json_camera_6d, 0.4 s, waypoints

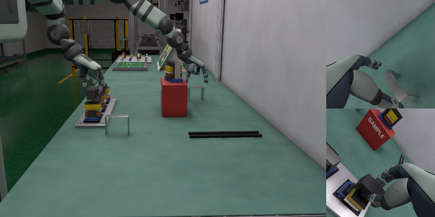R -235 -68 1109, -1 97 26, 100 0 4, 21, tips 13 22 104, 20 56 105, 5 56 105, -8 36 47. L 142 -118 1432, -1 97 26, -91 9 -39, 81, tips 13 10 103, 20 -88 105, 6 -90 106, -8 -34 55. Base. Camera 342, 1 -97 -26
{"right": {"position": [-0.235, -0.068, 1.109], "rotation": [-0.036, -0.257, 0.966, 0.999, 0.002, 0.038], "gripper": 0.021, "thumb": [0.013, 0.022, 0.104], "index": [0.020, 0.056, 0.105], "middle": [0.005, 0.056, 0.105], "ring": [-0.008, 0.036, 0.047]}, "left": {"position": [0.142, -0.118, 1.432], "rotation": [0.405, 0.239, -0.882, -0.914, 0.093, -0.395], "gripper": 0.081, "thumb": [0.013, 0.010, 0.103], "index": [0.020, -0.088, 0.105], "middle": [0.006, -0.090, 0.106], "ring": [-0.008, -0.034, 0.055]}, "base": [0.000, 0.000, 0.000]}

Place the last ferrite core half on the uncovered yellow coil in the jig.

{"right": {"position": [-0.236, -0.060, 1.111], "rotation": [-0.037, -0.260, 0.965, 0.999, 0.000, 0.038], "gripper": 0.007, "thumb": [0.015, 0.045, 0.096], "index": [0.018, 0.043, 0.102], "middle": [0.004, 0.045, 0.101], "ring": [-0.008, 0.035, 0.047]}, "left": {"position": [0.143, -0.108, 1.435], "rotation": [0.404, 0.239, -0.883, -0.915, 0.097, -0.392], "gripper": 0.081, "thumb": [0.012, 0.010, 0.104], "index": [0.020, -0.090, 0.105], "middle": [0.006, -0.090, 0.106], "ring": [-0.008, -0.033, 0.055]}, "base": [0.000, 0.000, 0.000]}
